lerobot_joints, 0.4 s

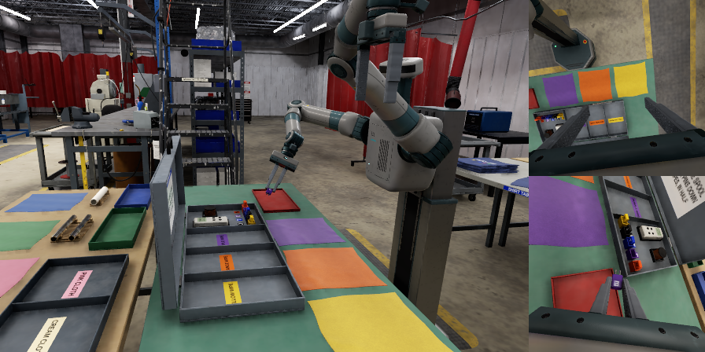R joints 107 59 -122 139 -132 48 23, 535 -171 101, 49 34 -80, 86 -35 38, 24. L joints 130 -6 74 75 53 114 96, 459 562 526, 0 0 -100, 0 100 0, 128. Torso joints 658. Base. Camera 862 1320 537, -19 -95 -24, -98 19 2
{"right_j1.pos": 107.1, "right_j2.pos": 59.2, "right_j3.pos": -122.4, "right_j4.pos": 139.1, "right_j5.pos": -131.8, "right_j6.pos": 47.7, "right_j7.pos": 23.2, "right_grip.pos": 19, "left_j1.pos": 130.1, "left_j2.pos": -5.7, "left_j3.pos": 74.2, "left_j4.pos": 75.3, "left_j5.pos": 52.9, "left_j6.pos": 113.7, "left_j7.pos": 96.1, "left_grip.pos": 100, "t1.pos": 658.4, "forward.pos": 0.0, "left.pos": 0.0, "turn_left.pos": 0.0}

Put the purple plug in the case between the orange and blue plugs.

{"right_j1.pos": 112.8, "right_j2.pos": 52.1, "right_j3.pos": -125.9, "right_j4.pos": 137.6, "right_j5.pos": -128.9, "right_j6.pos": 50.1, "right_j7.pos": 12.0, "right_grip.pos": 16, "left_j1.pos": 130.1, "left_j2.pos": -5.7, "left_j3.pos": 74.2, "left_j4.pos": 75.3, "left_j5.pos": 52.9, "left_j6.pos": 113.7, "left_j7.pos": 96.1, "left_grip.pos": 100, "t1.pos": 658.3, "forward.pos": 0.0, "left.pos": 0.1, "turn_left.pos": 0.0}
